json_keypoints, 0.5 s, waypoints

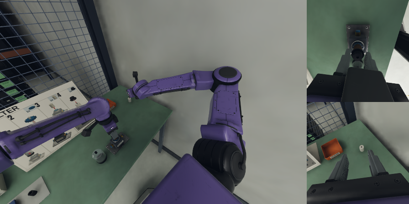R 600 -295 200, 80 -12 -59, -14 -99 0, 48. L 463 -75 112, 0 0 -100, -100 -5 0, 35. Base. Camera 112 -54 612, 54 -47 -69, -66 -75 0
{"right": {"points": [504.1, -281.1, 270.5, 604.9, -261.0, 199.6, 595.0, -328.7, 199.5]}, "left": {"points": [462.9, -74.3, 232.1, 434.8, -76.0, 112.2, 490.2, -73.4, 112.0]}, "base": [0.0, 0.0, 0.000]}

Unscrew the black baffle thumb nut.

{"right": {"points": [504.1, -281.0, 270.4, 604.8, -261.0, 199.5, 595.0, -328.7, 199.5]}, "left": {"points": [462.6, -74.6, 232.2, 453.3, -48.1, 112.4, 471.1, -100.6, 112.1]}}
